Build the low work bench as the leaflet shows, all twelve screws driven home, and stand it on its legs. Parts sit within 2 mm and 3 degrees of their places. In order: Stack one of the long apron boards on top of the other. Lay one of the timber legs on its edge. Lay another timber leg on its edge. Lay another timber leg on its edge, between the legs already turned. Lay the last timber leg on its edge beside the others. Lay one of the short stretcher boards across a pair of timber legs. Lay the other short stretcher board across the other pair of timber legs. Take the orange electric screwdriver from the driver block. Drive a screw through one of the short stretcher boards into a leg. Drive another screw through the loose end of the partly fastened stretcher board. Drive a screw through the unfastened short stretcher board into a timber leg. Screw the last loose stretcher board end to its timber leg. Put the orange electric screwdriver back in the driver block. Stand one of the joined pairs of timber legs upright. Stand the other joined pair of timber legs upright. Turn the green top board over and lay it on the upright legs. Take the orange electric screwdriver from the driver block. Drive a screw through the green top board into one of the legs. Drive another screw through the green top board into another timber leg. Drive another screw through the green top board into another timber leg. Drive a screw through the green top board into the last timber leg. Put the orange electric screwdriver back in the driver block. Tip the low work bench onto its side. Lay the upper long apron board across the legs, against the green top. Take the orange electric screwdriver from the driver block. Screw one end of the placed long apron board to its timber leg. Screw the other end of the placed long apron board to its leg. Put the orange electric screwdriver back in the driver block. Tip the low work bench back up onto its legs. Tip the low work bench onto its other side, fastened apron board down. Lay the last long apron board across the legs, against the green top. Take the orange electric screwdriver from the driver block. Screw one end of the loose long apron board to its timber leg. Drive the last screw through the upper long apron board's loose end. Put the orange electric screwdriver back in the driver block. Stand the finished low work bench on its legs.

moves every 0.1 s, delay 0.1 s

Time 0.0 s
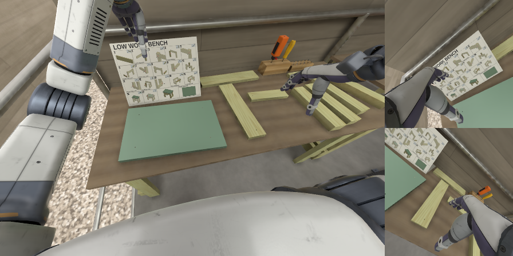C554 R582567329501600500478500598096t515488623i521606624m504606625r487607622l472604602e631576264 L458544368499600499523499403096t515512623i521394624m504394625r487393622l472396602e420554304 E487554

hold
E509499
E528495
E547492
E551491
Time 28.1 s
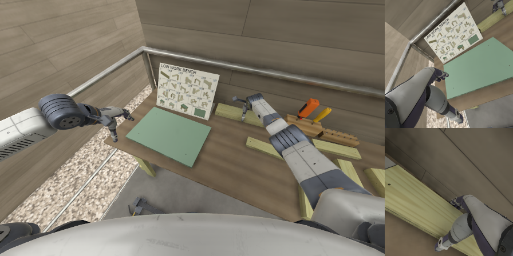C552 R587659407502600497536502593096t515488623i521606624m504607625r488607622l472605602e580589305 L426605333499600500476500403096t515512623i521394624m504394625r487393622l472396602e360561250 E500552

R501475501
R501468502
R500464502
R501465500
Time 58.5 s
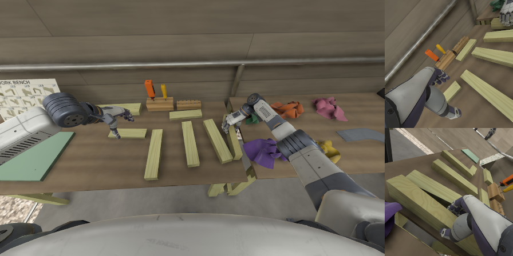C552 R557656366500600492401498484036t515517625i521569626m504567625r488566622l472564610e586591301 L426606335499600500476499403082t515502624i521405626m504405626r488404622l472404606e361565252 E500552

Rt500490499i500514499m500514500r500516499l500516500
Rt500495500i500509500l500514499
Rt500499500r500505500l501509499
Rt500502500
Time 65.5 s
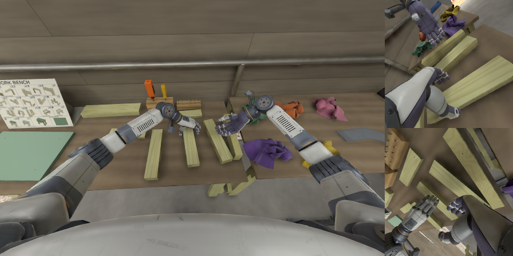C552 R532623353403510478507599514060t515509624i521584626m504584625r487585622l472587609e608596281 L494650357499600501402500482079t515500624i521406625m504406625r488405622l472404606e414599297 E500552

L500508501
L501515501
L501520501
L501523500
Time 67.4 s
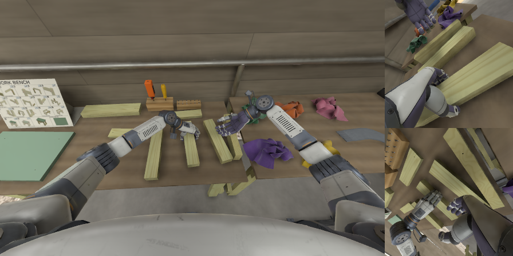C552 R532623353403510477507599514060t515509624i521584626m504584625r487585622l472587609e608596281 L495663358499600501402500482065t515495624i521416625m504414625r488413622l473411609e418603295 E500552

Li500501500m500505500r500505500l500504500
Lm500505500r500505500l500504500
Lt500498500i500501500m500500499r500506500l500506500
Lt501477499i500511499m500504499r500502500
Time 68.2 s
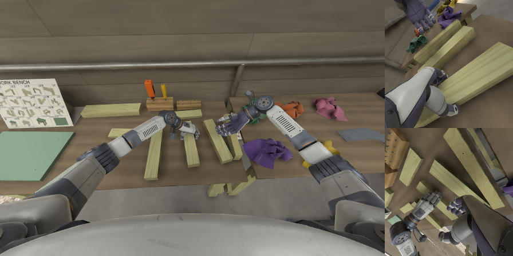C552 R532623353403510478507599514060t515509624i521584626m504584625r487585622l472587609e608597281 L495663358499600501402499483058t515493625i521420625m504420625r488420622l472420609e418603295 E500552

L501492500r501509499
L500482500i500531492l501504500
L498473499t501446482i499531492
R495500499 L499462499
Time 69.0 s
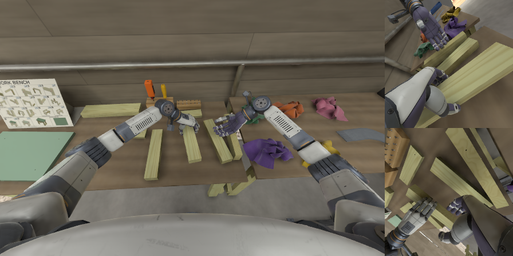C552 R529623352403510477507599514060t515509624i521584626m504584625r487585622l472587609e607597282 L494646357499600502402500482057t518492625i521420625m504420625r488421622l473422609e411596297 E500552

R466502490 L494460493507496496500t499446482l500504500
R474501492 L495470493507497496500
R483501496 L496480495505498497500
R493501498 L497490498502498498500
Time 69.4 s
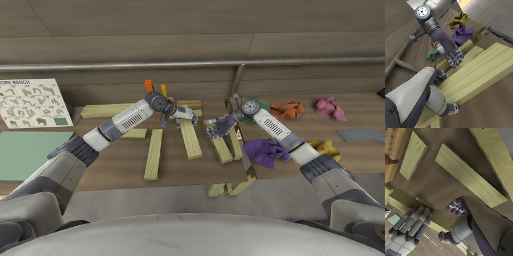C552 R516625349403510477507599514060t515509624i521584626m504584625r487585622l472587609e603600283 L492627355504599513403507478057t517492625i521420625m504420625r488421622l472422609e403593295 E500552

hold
L500499500500500500500
hold
hold
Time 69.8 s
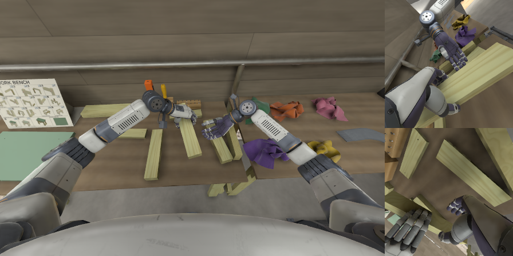C552 R514625348403510478507599514060t515509624i521584626m504584625r487585622l472587609e602600283 L491625354506599515403509476057t517492625i521420625m504420625r488421622l472422609e401593294 E500552

R496501499 Lt498446482l501504500
R491502498501498500500
R483503497502497500500
R478503496502497500500
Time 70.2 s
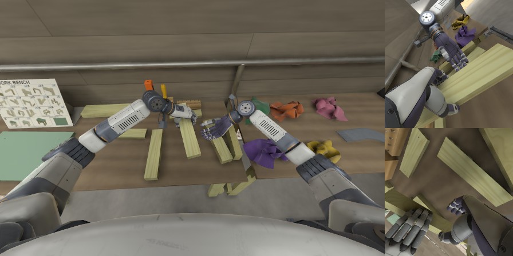C552 R511626348403510476507599515060t515509624i521584626m504584625r487585622l472587609e601601283 L491625354506599515403509477057t515493624i521421625m504421625r488421622l473422609e401593294 E500552

R475503495501497500500
R475502494501498500500
R477502494
R479503495
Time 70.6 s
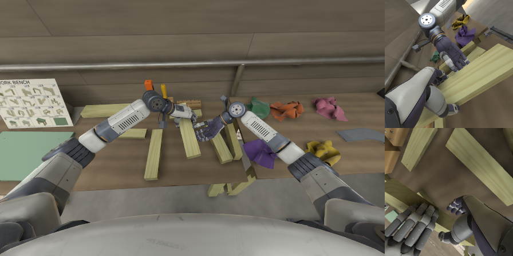C552 R502627346404511473506598517060t515509624i521584626m504584625r487585622l472587609e596603286 L491625354506599515403509477057t515493624i521421625m504421625r488421622l473421609e401593294 E500552

R484502497
R490501498
hold
hold
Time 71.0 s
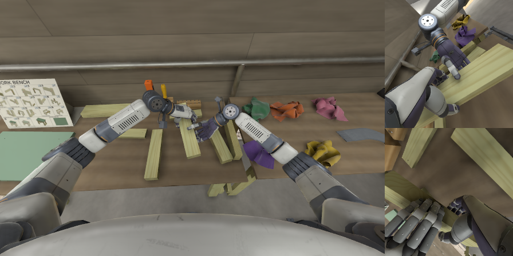C552 R496627345404511473506598517060t515509624i521584626m504584625r487585622l472587609e593604287 L491625354506599515403509477057t515493624i521421625m504421625r488421622l473421609e402593294 E500552

hold
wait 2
Rt500512500i500489500m500488500r500488500l500487500
hold
Rt500511500i500489499m500488500r500488500l500489500
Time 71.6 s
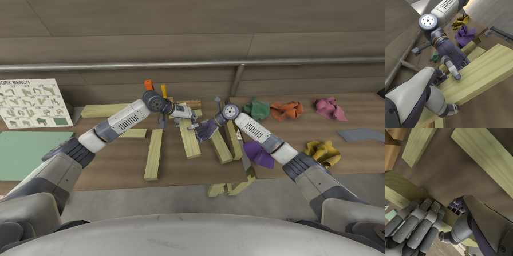C552 R496627345404511473506598517055t515512625i521582626m504582625r487582622l472583609e593604287 L491625354506599515403509477057t515493624i521421625m504421625r488421622l473421609e401593294 E500552

Rt500510500i500493500r500495500l500495500
Rt500501500i500494500m500495500r500495500l500495500
Ri500499500m501499500r500499500l500495500
Rt502520494i499490497m501494498r500497499
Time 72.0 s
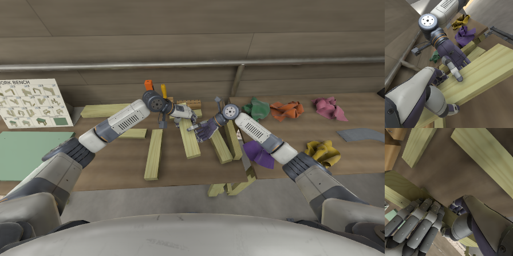C552 R496627345404511473506598517035t515521625i521571626m503571626r487571622l472571609e593604287 L491625354506599515403509477057t515493624i521421625m504421625r488421622l473421609e401593294 E500552

Rt504540485i499482494m501490496r500495499l501498500
Rt506551474i499474490m500486494r501493498l501496500
Rt506549476
Rt506550475i499473490m500485495r501493498
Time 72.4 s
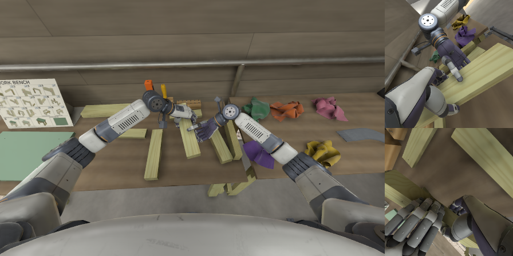C552 R496627345404511473506598517031t516523624i521569625m504570625r487570622l472569610e593604287 L491625354506599515403509477057t515493624i521421625m504421625r488421622l473422609e401593294 E500552

Rl501496499 L500498499
Rt505548476i500474490
Rt504543481i501477492m501487496r500495499
Rt503538485i500480494m501489497l501497500
Rt502533488i500483495m501491497r500496499l501498500 L500499500t498457490i500522495m500512497r500506499l500503500
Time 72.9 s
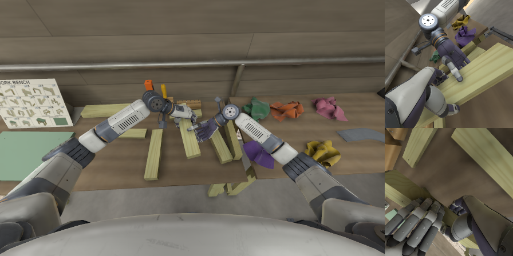C552 R496627345404510473506598517032t515523624i521569625m504569625r487569622l472568609e593604287 L491625354506599515403509477057t515493624i521421625m504421625r488421622l473422609e401593294 E500552

Rt502531490i500484496 Lt499485499i500508499m500504499r500502500l500501500
Rt501529491i500486496m500492497r500497499 Lt500501500i500499500m500499500r500499500l500499500
Rt501528491 Lt500503500i500497500m500497500r500497500l500497500
Rt501529491l500498500 Lt500504499i500495500m500495500r500495500l501497500
Rt501536487i499480494m501489497r501496499l500498500 Lt500512499i500483500m500484500r500484500l501487499
Rt502546478i499472490m501485495r501494499l500497499 Lt500509499i500486500m500487500r500486500l500487498
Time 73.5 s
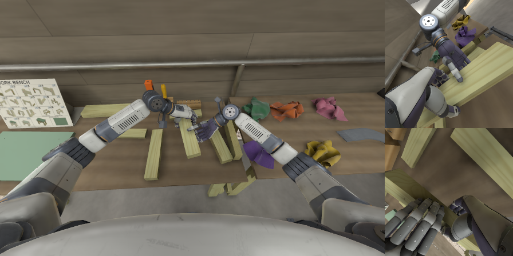C552 R496628345404511473507598517032t517523624i521571625m504570625r487569621l472568609e593604287 L491625354506599515403509477064t515497624i521417625m504417625r487418622l473419609e401593294 E500552

Rt502548476i499470489m501484494 Lt500503500i500493500l500492498
Rt502549475i499468489m501482494l501497499 Lt500498501l499496498
Ri500468488r500494498l501498500 Lt500497501
Rt501546477m501483494 L500500499
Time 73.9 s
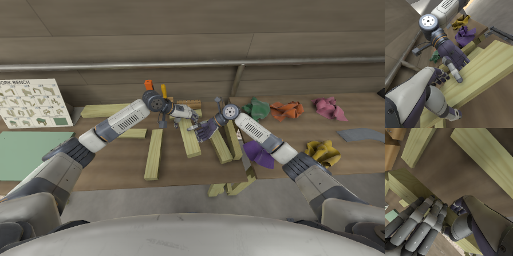C552 R496628345404511473507598516031t518525624i517571625m504570625r488568621l472566609e593604287 L491625354506599515403509477084t515504624i521405626m504405625r487404622l474409608e401593294 E500552

Rt497540481i506471490m502484494r500496499 L500496498
Rt495536485i506473492m502486495r500498500l500499500 L500490498t500499500
Rt494532487i505475493m501487495 L499479497
Rt493530489i503478494m500487496 L498470496
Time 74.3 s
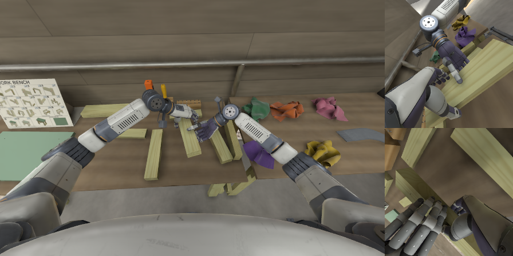C552 R496628345404511473507598516031t519525624i518572626m504570626r487567621l473565609e593604287 L491623354506599515403509477082t515502624i521405626m504405625r487404622l473407608e401592294 E500552

Rt493528490i502480494m500488496 L496462494
R500499500501499501500t494527491i501481495m500489496l500499500 L494456492
R499500500502497501500t494526492i500483496m501490497r501497499 L491454491500498500500
R499501501504495501500t496527491i500482495 L486457492499495500500
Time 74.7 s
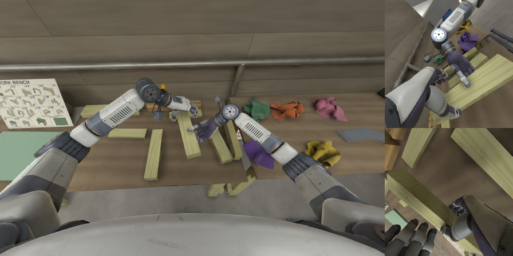C552 R496628345404511473506598517032t515523625i521571626m504569626r487568622l472566609e593604287 L490609352506599515403509477082t515502624i521405626m504405625r487404622l473407608e399587296 E500552

R498501501508492501500t497531490i500481495 L477468491498490500500e480482495
R498501502512488501500t498535487i500480494m500489496 L467480490497485500500
R496502503515484501500t500540483i499477492m500487495r500496499l501497499 L459495488497480499500
R496502503517482501500 L454505487496477499500
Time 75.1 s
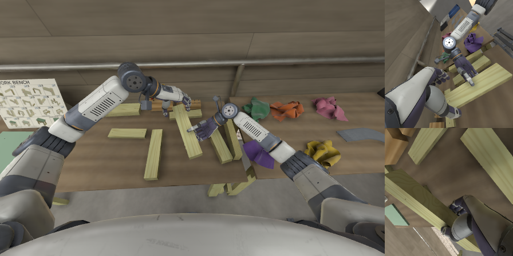C552 R495628345408512463502596527032t514523625i522570626m504569626r488568622l472567609e591604288 L480595348504599514407509464082t515502624i521405626m504405625r487404622l473407608e391580294 E500552

R495502503518481502500t500541483i499476492 L451510486496475500500
R496502503518481502500t501542482i500475492m500486495r501495499l501498500 L450510486496474500500
R496502503518481502500t500541483i500476492 L449509486496474500500
R497502503518480502500t500537485i499478493m501488495r500496499 L448508486496474500500
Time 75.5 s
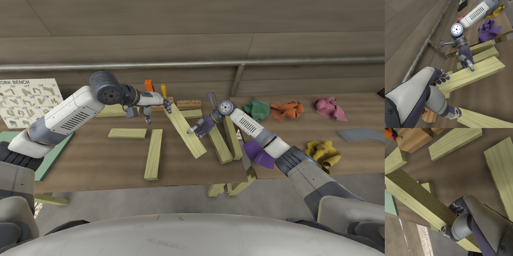C552 R494629345420522444490587548032t514523625i521570626m504569626r487568622l473567609e587603292 L461598343501600510425507434082t515502624i521405626m504405625r487404622l473407608e377578279 E500552

R496502502518480502500t499534487i499480494m501489496 L447509487496474500500
R496502501518481502500t499532489i499481495r500497499 L449510488496474500500
R496502502518481502500t499531490i500482495m500490497l500498500 L453510490496477500500
R496502502518481502500t499530490 L459509492496480500500
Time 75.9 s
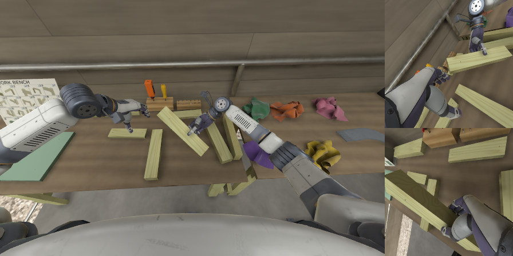C552 R493631346436536432473572563032t514523625i521570626m504569626r487569622l473567609e582601296 L440602337499600504454503411082t515502624i521405626m504405625r487404622l473407608e365571262 E500552

R497502503518481501500t499529490i499483495 L471507494497486500500
R497501502518481501500t499529491r500498500 L482505495499491500500
R496501501518480502500t499530490i499482495 L491503497500495500500
R496501500518480502500t501537486i500478493m501488496r501496499l501497499e495494506 L497501499
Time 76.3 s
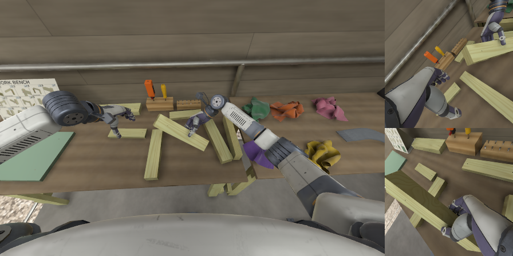C552 R492633346455553428453555569032t514523624i521570626m504569626r487569622l473567609e578599299 L427605334499600500474500403082t515502624i521405626m504405625r487404622l473407608e361564252 E500552

R496502500518480502500t502538486e496494506
R496502501518481502500t502538485
R496502501517481502500l500498500
R496502500517481502500t502537486i499479494m500488496r500497499
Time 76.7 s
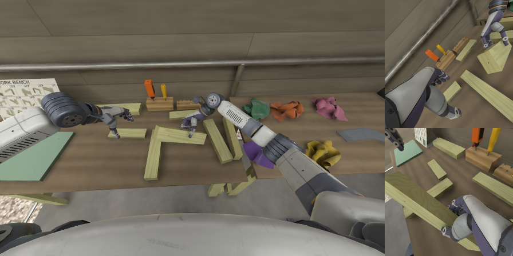C552 R491634346473570434433536565032t513523625i522570626m504569626r488569622l473567609e576597301 L426605334499600500476500403082t515502624i521405626m504405625r487404622l473407608e361564251 E500552

R496502499518481502500
R496502498518481502500t502535487i498481494m500489496
R497501499518480502500t502533489i498482495r500497500
R497502499517480502500t502531490i499483495m500490497r500498500
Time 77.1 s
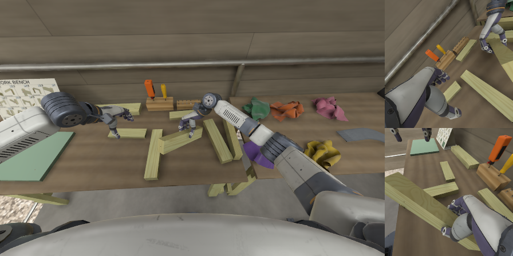C552 R490636346488584448416519551032t513523625i522570626m504569626r488569621l473567609e574596302 L426605334499600500476500403082t515502624i521405626m504405625r487404622l473407608e361564251 E500552

R497502500517481502500t502530491
R496502499517481502500t502529491m500491497
R497502498518481502500t502528491i500484495
R497503498518481502500t502528492
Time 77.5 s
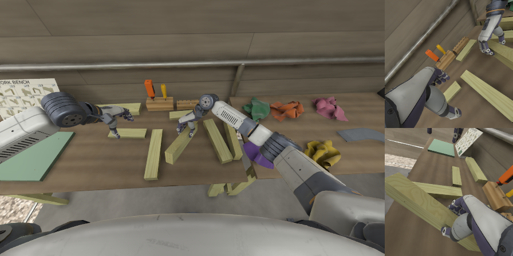C552 R489638347497595468405507529032t514522625i521570626m503569626r488569622l473567609e574596302 L426605334499600500476500403082t515502624i521405626m504405625r487404622l473407608e361564251 E500552

R498504498517481501500t502532490i499482495m501490497r500497499
R498506498515483501500t503537486i499480493m501489496
R499512498512486501500t504538485i499479493
R500518498508490501500
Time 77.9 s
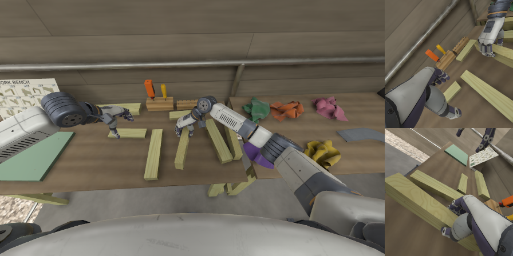C552 R489640347501600492400501504032t514522625i522570626m504569626r488568621l473567609e575597302 L426605334499600500476500403082t515502624i521405626m504405625r487404622l473407608e361564251 E500552

R500522499505494501500t504540484i499478493m500488496l500498500
R500522499
R500518499t503538485i499479493
R500511500t503535487i499480494m500489496r500498500
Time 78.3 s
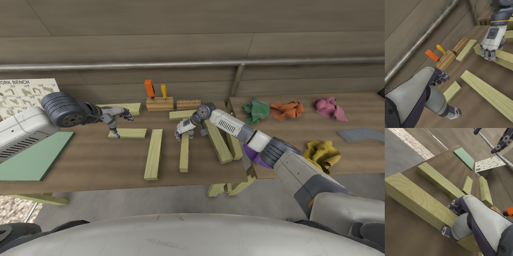C552 R489649347500600501400500494032t515523625i522570626m504569625r488568621l473567609e574600299 L426605334499600500476500403082t515502624i521405626m504405625r487404622l473407608e361564251 E500552

Rt502532489i499482495m500490497
Rt502531490i499483495m501491497
Rt502529491
Rt502528491i499484495
Rt502527492m500492497
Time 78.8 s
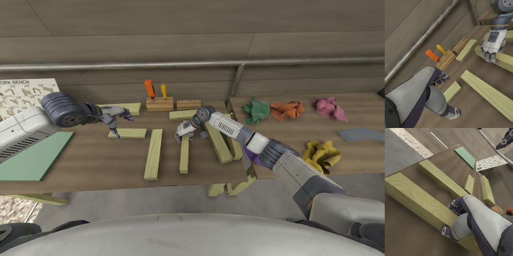C552 R489652347500600501400500494032t515522625i522570626m504569626r487568622l473567609e574601299 L426605334499600500476500403082t515502624i521405626m504405625r487404622l473407608e361564251 E500552

Ri499484496
Rt502533489i499481495m500490497
R500498499t503538486i499479493m500489496r500497500l499498500
Rt503538485i499478492
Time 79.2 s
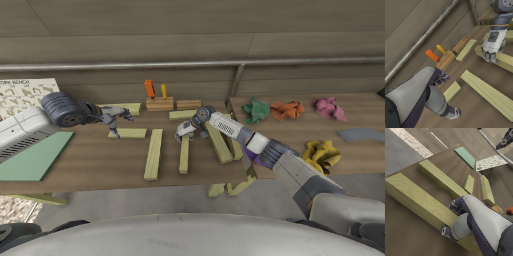C552 R489652347500600501400500494032t515522625i522570626m504569625r487568622l473566609e574601299 L426605334499600500476500403082t515502624i521405626m504405625r487404622l473407608e361564251 E500552

Rt503537486i499478493l500497499
Ri499479493r500496499
Rt503539485i498478493
Rt502538486i498479493
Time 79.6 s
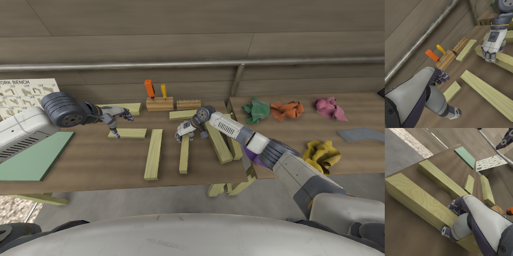C552 R489652346500600501400500494032t515522625i522570626m503568625r487567622l473565609e574601299 L426605334499600500476500403082t515502624i521405626m504405625r487404622l473407608e361564251 E500552

R499501500499498500500t502535488i499480494m501490497l500499500
R497505500497495500500t501534488m501491497
R496508501496494500500t501533489i500481494r501498500
R495509502495494500500t501532490i500482495
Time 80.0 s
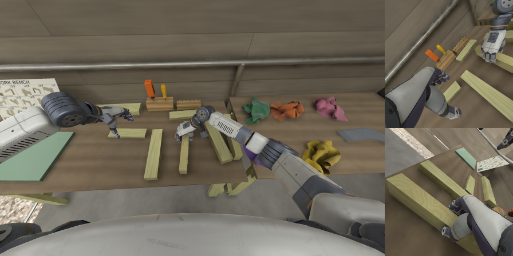C552 R488653346500600499400500491032t515522625i521570626m504568625r487567622l473565609e572601299 L426605334499600500476500403082t515502624i521405626m504405625r487404622l473407608e361564251 E500552

R496507502497495500500t501531490l500499500e488495506
R499505500m500492498r500497499
Rt501530491i499483495
R502502499
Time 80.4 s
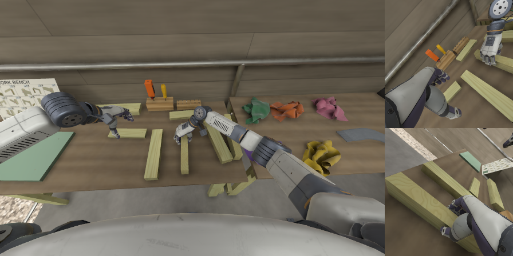C552 R487656347500600495401499485032t516522625i522570626m504569625r488567622l473566609e568600301 L426605334499600500476500403082t515502624i521405626m504405625r487404622l473407608e361564251 E500552

Rt501534488i499481494m501490497
Ri499480494
Rt501536487r500496499
Rt501529491i499484495m500492497r500497499
Rt500510498i500494499m500497499r500499500l500499500
Rt500499500i500501500m500501500r500501500l500501500
